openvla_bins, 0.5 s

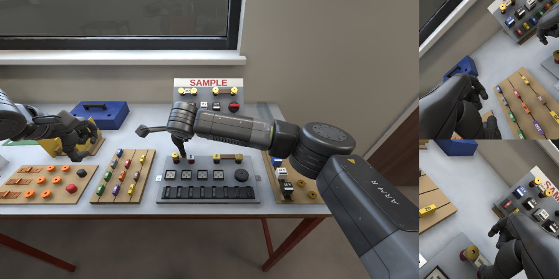R -106 31 620, 0 73 68, -27 -66 70, 35, tips 8 13 124, 15 83 125, 6 44 74, -10 40 66, -21 39 59. L -331 30 479, 0 73 68, -1 68 -73, 19, tips 17 -23 107, 17 -71 108, 6 -43 74, -10 -40 66, -21 -39 60. Base. Head 0 40. Camera 512, 0 -73 -68

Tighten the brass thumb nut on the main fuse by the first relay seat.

120 140 123 128 94 98 52 128 133 128 128 121 128 127 128 129 128 128 129 128 129 128 128 128 128 128 128 128 51 128 128 128 128 128 128 128 128 128 128 128 128 128 128 128 128 128 128 128 128
